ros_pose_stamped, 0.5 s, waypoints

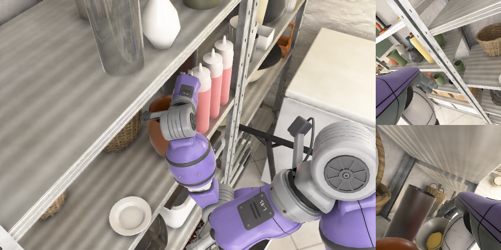R 364 -564 1353, -14 -58 -80, -43 -69 58, 59, tips 15 10 124, 23 86 126, 6 83 125, -10 42 56. L 418 -49 1529, 0 0 -100, -100 0 0, 96, tips 15 12 123, 21 -106 124, 4 -106 125, -13 -107 122. Camera 529 129 2024, -16 -64 -75, -97 26 -1
right_pose: {position: {x: 0.3643, y: -0.5642, z: 1.3527}, orientation: {x: 0.920, y: -0.232, z: 0.005, w: 0.315}}
right_gripper: {position: 0.0592}
right_thumb: {thumb_x: 0.0152, thumb_y: 0.0100, thumb_z: 0.1244}
right_index: {index_x: 0.0232, index_y: 0.0857, index_z: 0.1256}
right_middle: {middle_x: 0.0064, middle_y: 0.0826, middle_z: 0.1255}
right_ring: {ring_x: -0.0102, ring_y: 0.0420, ring_z: 0.0559}
left_pose: {position: {x: 0.4176, y: -0.0493, z: 1.5292}, orientation: {x: 0.707, y: -0.707, z: 0.000, w: 0.000}}
left_gripper: {position: 0.0960}
left_thumb: {thumb_x: 0.0150, thumb_y: 0.0120, thumb_z: 0.1231}
left_index: {index_x: 0.0211, index_y: -0.1057, index_z: 0.1242}
left_middle: {middle_x: 0.0040, middle_y: -0.1062, middle_z: 0.1253}
left_ring: {ring_x: -0.0125, ring_y: -0.1069, ring_z: 0.1215}

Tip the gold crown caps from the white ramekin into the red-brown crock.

right_pose: {position: {x: 0.3739, y: -0.5666, z: 1.3499}, orientation: {x: 0.909, y: -0.150, z: -0.164, w: 0.353}}
right_gripper: {position: 0.0444}
right_thumb: {thumb_x: 0.0159, thumb_y: 0.0236, thumb_z: 0.1234}
right_index: {index_x: 0.0227, index_y: 0.0794, index_z: 0.1255}
right_middle: {middle_x: 0.0064, middle_y: 0.0757, middle_z: 0.1245}
right_ring: {ring_x: -0.0102, ring_y: 0.0420, ring_z: 0.0558}
left_pose: {position: {x: 0.4173, y: -0.0490, z: 1.5293}, orientation: {x: 0.707, y: -0.707, z: 0.000, w: 0.000}}
